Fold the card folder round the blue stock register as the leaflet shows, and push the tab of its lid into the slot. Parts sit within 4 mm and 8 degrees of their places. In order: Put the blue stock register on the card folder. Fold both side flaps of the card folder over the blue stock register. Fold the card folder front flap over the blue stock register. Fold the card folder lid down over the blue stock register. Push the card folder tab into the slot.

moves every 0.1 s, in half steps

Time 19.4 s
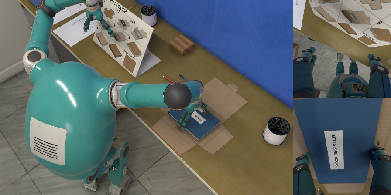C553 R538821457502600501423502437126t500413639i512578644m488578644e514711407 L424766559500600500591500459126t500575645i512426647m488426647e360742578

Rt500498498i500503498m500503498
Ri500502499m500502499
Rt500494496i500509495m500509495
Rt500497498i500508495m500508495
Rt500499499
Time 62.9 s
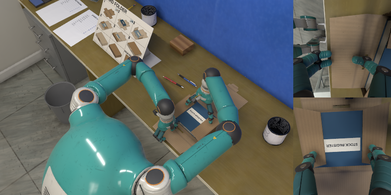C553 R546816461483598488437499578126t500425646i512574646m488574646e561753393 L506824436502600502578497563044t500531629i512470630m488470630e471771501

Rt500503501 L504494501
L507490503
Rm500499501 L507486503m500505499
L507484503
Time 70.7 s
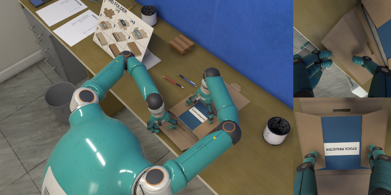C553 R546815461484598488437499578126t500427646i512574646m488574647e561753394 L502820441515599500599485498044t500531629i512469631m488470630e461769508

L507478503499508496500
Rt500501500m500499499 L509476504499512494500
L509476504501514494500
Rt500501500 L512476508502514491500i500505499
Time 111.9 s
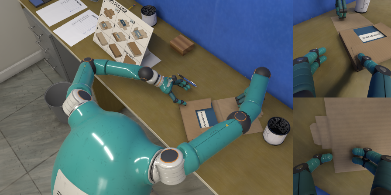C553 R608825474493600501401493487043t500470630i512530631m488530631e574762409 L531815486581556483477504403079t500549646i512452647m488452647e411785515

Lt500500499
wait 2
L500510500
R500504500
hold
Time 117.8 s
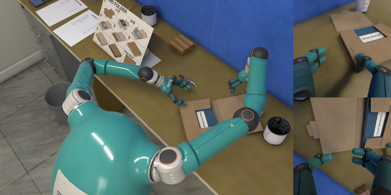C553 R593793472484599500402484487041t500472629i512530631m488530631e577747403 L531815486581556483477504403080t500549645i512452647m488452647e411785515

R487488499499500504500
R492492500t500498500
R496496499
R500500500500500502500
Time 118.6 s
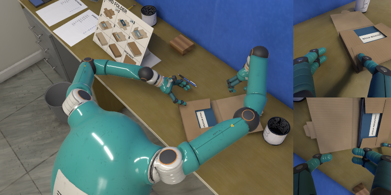C553 R591792472481598500403481487044t500469630i512530631m488530631e577746403 L531815486581556483477504403080t500549645i512452647m488452647e411785515

R525532502505500497500
R533542503507500496500
R535548502508500498500 Lt500497500
R533552503508500498500
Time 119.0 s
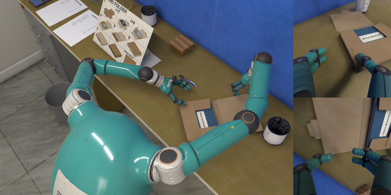C553 R598800472483598504402484486044t500469630i512530631m488530631e578751402 L531815486581556483477504403079t500548646i512452647m488452647e411785515

R533552503507500496500
R532552505507500496500 Lt500498500
R530552505
R530554505502500500500
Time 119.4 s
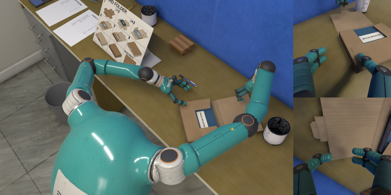C553 R604811473485598509402486486044t500469630i512530631m488530631e578756403 L531815486581556483477504403079t500548646i512452647m488452647e411785515

R524556505502500500500
R515556505502500500500 Lt500498500
R509542502
R502530502
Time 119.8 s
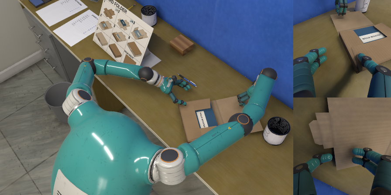C553 R608822474484598510402486485044t500469630i512530631m488530631e575762407 L531815486581556483477504403080t500549645i512452647m488452647e411785515

hold
R500506500
R502502500
hold
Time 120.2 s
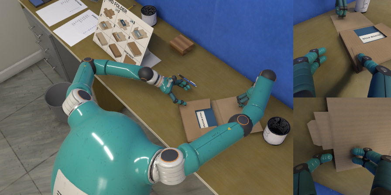C553 R608824474485598510402486485044t500469630i512530631m488530631e575763407 L531815486581556483477504403080t500549645i512452647m488452647e411785515

hold
hold
R500498500500500502500
hold
R498498500501500504500
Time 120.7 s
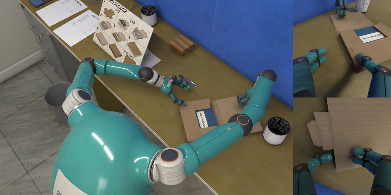C553 R608824474484598510402485485044t500469630i512530631m488530631e575763407 L531815486581556483477504403079t500549645i512452647m488452647e411785515

R496500501499500504500
R496500501499500504500
R496500499499500504500
R494500499499498504500
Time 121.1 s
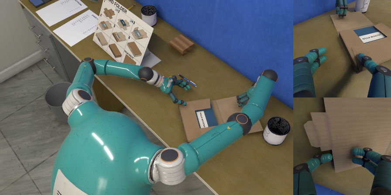C553 R607823474480598510403482485044t500469630i512530631m488530631e574763408 L531815486581556483477504403079t500549645i512452647m488452647e412785515

R494500499499498504500
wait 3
Lt500498501
Rt500502499
hold
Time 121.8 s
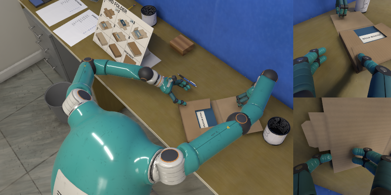C553 R606823474479597509403480485045t500468630i512530631m488530631e574763409 L531815486581556483477504403080t500549646i512452647m488452647e411785515

hold
R498500500
R498496500t500502500 Lt500498500
R498492500
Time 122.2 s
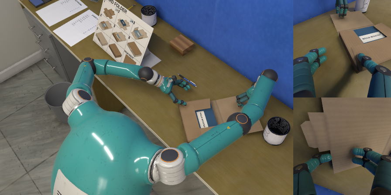C553 R606823474479597509403480485045t500468629i512530631m488530631e574763408 L531815486581556483477504403079t500549646i512452647m488452647e411785515

R498488502
R497486503t500503500
R494484501500500502500e506486492
R494480499503500503500
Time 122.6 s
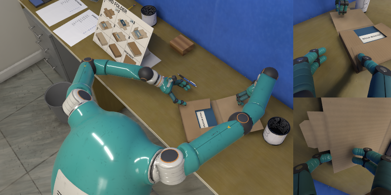C553 R606819474478597509403480485045t500468630i512530631m488530631e575761408 L531815486581556483477503403079t500548646i512452647m488452647e411785515

R494476499503500505500
R492472500501498506500
R489472498502498508500t500504499
R487472499504500509500
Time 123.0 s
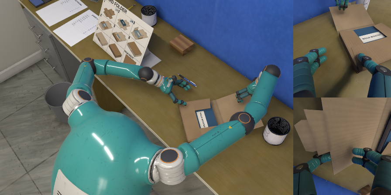C553 R604814474474596511404476484043t500470630i512530631m488530631e576758406 L531815486581556483477504403079t500549646i512452647m488452647e412785515

R491472498504500509500
R489470498502498510500t500501500
R489468498503498512500
R487468499503498512500t500499500
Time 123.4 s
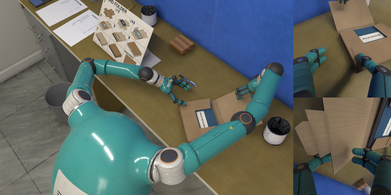C553 R601806473466593513407468482041t500471629i512530631m488530631e576756405 L531815486581556483477504403079t500549646i512452647m488452647e412785515

R485470497503498512500
R485470495503498512500
R483472496503498512500t500499500
R481474496502498510500t500499500
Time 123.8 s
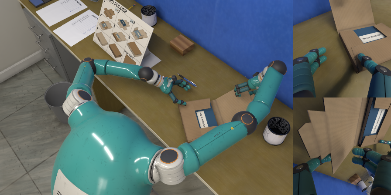C553 R597800472458590515410461480043t500470629i512530631m488530631e577755404 L531815486581556483477504403079t500549646i512452647m488452647e412785515

R481474496500498510500
R479476497500498508500
R479476499499498506500
R477480499497498507500
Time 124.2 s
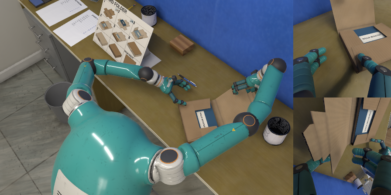C553 R592794471453587514413456479044t500469629i512530631m488530631e578754402 L531815486581556483477504403079t500548646i512452647m488452647e412785515

R475482499
R473484498497498503500
R474486496497500503500
R472488496495500503500e504492489 Lt500499500
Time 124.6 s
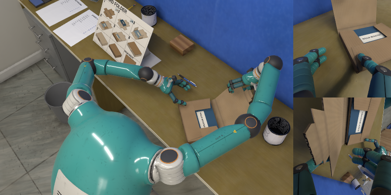C553 R586791471451586511414454479044t500469629i512530631m488530631e579753400 L531815486581556483477504403079t500549646i512452647m488452647e412785515

R472488496495500503500
R471488498495500503500
R469492497494500501500 Lt500498500
R471492498t500501500
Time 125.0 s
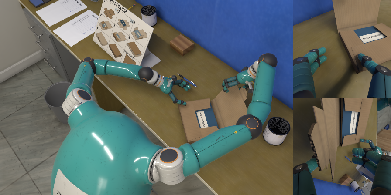C553 R580788470450586508414452481044t500469629i512530631m488530631e580752398 L531815486581556483477504403080t500549645i512452647m488452647e411785515

R475494498498498500500
R479494499496498501500
R483496498
R490498500
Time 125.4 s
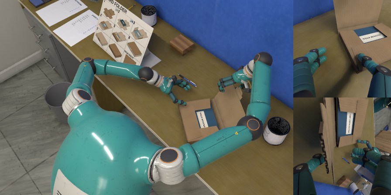C553 R575787469450587506414452482044t500469629i512530631m488530631e580752397 L531815486581556483477504403080t500549645i512452647m488452647e411785515

hold
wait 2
R498500500 Lt500498501
R494498499500500498500
R489494496
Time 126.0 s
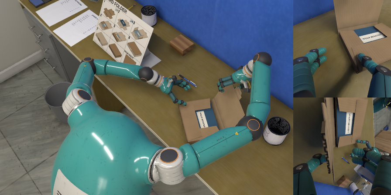C553 R575787469450587506414452482044t500469629i512530631m488530631e581752396 L531815486581556483477504403080t500549646i512452647m488452647e411785515

R484492493
R481490488498502498500
R476488485
R472490484498500498500e507490478
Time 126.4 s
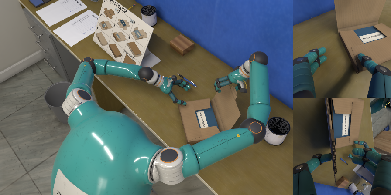C553 R571785467452587505413453483044t500469630i512530631m488530631e582751393 L531815486581556483477504403080t500549646i512452647m488452647e411785515

R471492480498500498500
R469492474498500498500
R471494470498500498500 Lt500498500
R471496470
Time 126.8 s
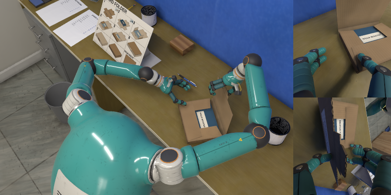C553 R564783461453588504412455484044t500469630i512530631m488530631e584750387 L531815486581556483477504403080t500549646i512452647m488452647e411785515

R471498470496500501500
R472500469496500499500
R474500469
R476502467498500498500e505490470
